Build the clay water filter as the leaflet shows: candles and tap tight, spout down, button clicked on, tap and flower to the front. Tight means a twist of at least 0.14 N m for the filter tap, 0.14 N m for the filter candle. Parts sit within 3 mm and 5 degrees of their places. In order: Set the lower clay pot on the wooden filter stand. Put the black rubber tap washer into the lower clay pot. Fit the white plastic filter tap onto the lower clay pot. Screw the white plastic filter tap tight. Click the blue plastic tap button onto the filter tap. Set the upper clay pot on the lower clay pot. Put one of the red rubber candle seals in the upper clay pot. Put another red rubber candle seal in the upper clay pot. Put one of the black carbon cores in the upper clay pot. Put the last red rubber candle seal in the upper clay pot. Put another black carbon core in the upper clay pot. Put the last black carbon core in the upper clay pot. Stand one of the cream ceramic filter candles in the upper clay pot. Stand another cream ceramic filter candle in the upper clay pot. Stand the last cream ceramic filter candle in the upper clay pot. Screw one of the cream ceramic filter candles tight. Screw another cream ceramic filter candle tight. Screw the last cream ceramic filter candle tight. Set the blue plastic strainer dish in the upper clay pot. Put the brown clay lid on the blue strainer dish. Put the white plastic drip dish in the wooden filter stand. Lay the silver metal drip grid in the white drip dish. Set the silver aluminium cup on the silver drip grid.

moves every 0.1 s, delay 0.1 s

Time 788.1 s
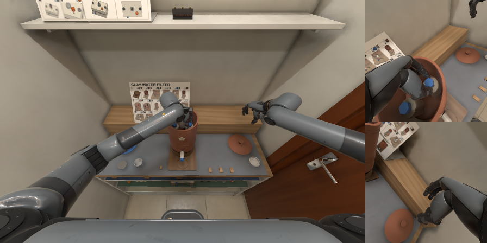C550 R594628364508600501472501596052t517512624i527581625m506581624r487541566e627560258 L511635360518595476461484409010t516473623i525439625m506455563r486457556e424598289 E500550

L500500500500507500500
hold
hold
Lt502490498i499510497
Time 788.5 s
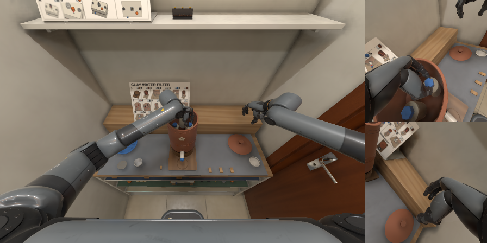C550 R594628364508600501472501596052t517512624i527581625m506581624r487541566e627560258 L511635360516595474453484413011t516474623i525438625m506455563r486457556e424597290 E500550

Lt501497499i500503499
Lt500501500i500499500
Lt500501500i500499500
Lt500502500i500499500
Lt500503500i500498500
Lt500504500i500496500
Lt500502500
Li500496500m500501503r500501502
Lt501499500m500500506r500502506
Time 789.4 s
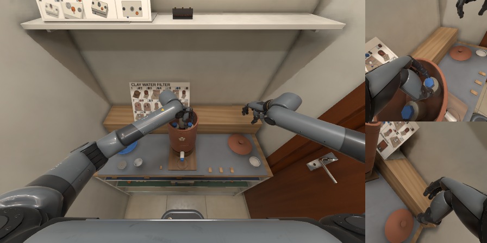C550 R594628364508600501472501596052t517512624i527581625m506581624r487541566e627560258 L511635360516595474453484413017t516478623i525433625m506455563r486457556e424597290 E500550

Lm500500506r500503507
L500500500500496500500m500500506r500502506
L499500499500491500500m500500505r500500505
L499500498500487500500m500501505
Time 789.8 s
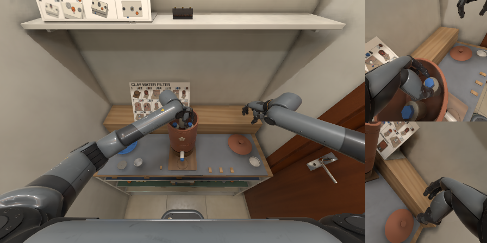C550 R594628364508600501472501596052t517512624i527581625m506581624r487541566e627560257 L511635360517595475457484411017t517477623i526431625m506456571r487460564e424598289 E500550

L499500499500485500500
L499500499500484500500
L499500498500483500500
L499500499500483500500
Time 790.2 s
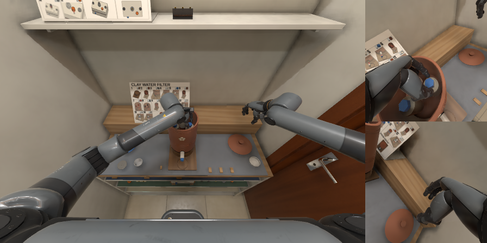C550 R594628364508600501472501596052t517512624i527581625m506581624r487541566e628560258 L511635360523595479479484404017t517477623i526431625m506456575r487459566e425602286 E500550

L500500499500483500500
L500500498500483500500
L499500498500483500500e506505497
L500501498500484500500t501499500e506504498
